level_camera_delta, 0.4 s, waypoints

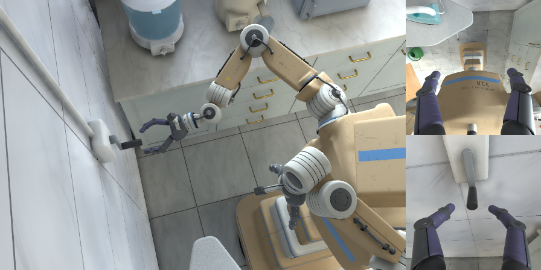R -189 1164 441, -92 27 -28, -24 15 96, 65, tips 0 -44 146, 0 37 147. L 197 910 195, 0 100 0, -25 0 97, 126, tips 0 75 146, 0 -74 147. Camera 2287, 0 93 37, 100 0 0

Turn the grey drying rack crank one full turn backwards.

R560501515479500495521t500492500i500513500 L501500500500500500500
